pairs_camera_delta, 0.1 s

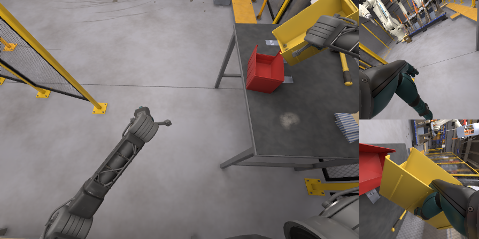R 580 -308 631, 76 26 59, 1 -92 40, 0, tips 15 37 124, 21 48 125, 4 49 123, -12 49 122. L -141 13 705, 0 41 91, 38 84 -38, 96, tips 15 12 123, 21 -106 124, 4 -106 125, -13 -107 122. Base. Camera 751, 0 -41 -91

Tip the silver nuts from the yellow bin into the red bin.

R: position x=+6 y=-14 z=-1 rotation rx=+0.8 ry=+6.5 rz=-3.9 thumb thumb_x=+6 thumb_y=+43 thumb_z=-25 index index_x=-4 index_y=-25 index_z=-14 middle middle_x=+1 middle_y=-6 middle_z=-3 ring ring_x=+1 ring_y=-10 ring_z=-5 | L: position x=+0 y=+0 z=+0 | base forward=+0 left=+0 turn_left=+0.0
